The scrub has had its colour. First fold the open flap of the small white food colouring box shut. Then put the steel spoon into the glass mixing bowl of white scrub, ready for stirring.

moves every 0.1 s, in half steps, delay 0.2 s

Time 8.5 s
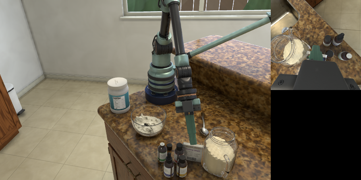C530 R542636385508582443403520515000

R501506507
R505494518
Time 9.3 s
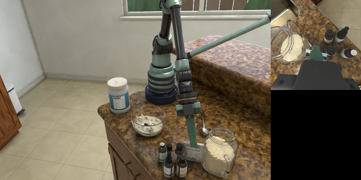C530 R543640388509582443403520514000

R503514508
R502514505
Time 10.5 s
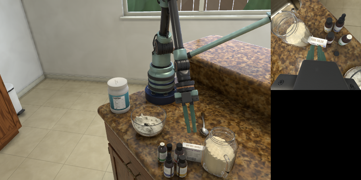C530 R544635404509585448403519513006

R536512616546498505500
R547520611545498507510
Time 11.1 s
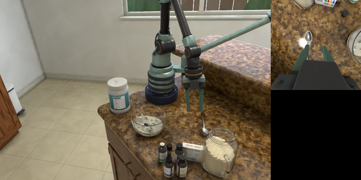C530 R555637436506599485402509516045

R539518520
hold
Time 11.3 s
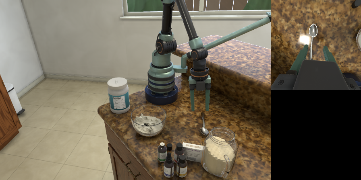C530 R562641440506599489402508515045

hold
hold
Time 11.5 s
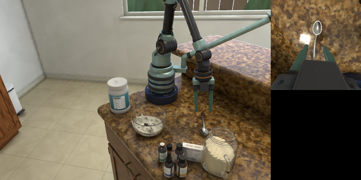C530 R565642441507599490401508515045

hold
hold
R503520497504502502497
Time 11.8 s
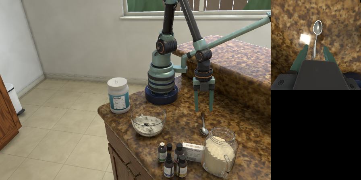C530 R565642442507599490401508515045

R504540495507504503496
R505552493509506504497
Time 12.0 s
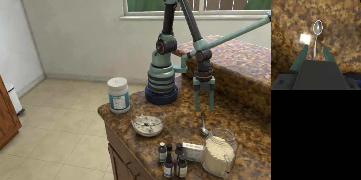C530 R565642442507599490401508515045

R504552495507506503500
R503548497504504502497
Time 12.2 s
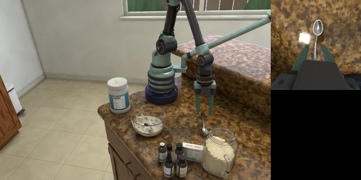C530 R566648441505600493402506517039

R503538499502500501500
R501528498500500500497
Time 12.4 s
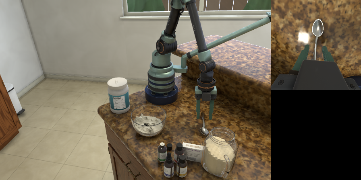C530 R566653440503600495402504519036

R501520498500500500500
R500512500500500500497
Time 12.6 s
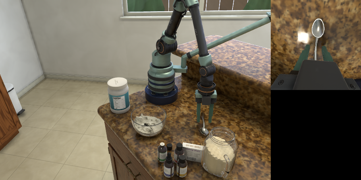C530 R566657440503600496402503519033

hold
R500500500500500500497
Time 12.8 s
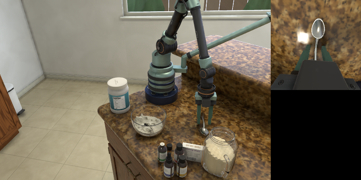C530 R567659440503600496402504519030

R500500500
R500500500500500500497
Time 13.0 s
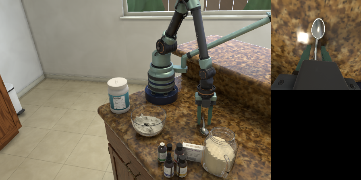C530 R566659440503600496402504519027

hold
R500500500500500500497
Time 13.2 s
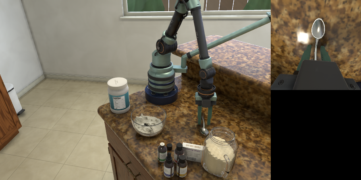C530 R567659440503600496402504519024

hold
R500500500500500500497
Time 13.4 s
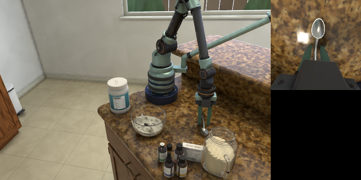C530 R567659440503600496402504519021

hold
R500500500500500500497
